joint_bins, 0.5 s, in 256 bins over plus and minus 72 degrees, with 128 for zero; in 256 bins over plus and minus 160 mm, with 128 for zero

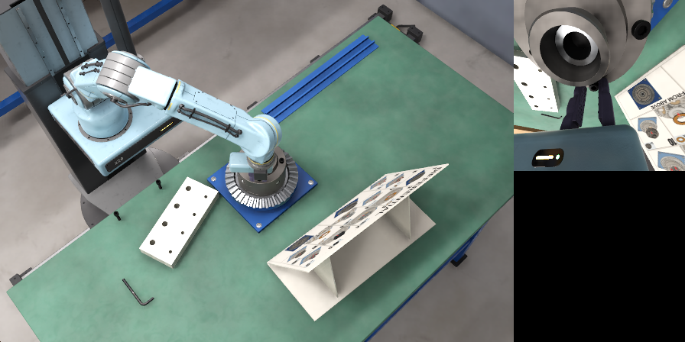R joints 4 40 35 84 -45 75 59, 605 165 134, 0 0 -100, 71 71 0, 20. Torso joints 489. Base. Camera 1176 -290 1453, -39 30 -87, 66 75 -4

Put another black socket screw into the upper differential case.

127 128 128 127 128 129 127 67 128 128 128 128
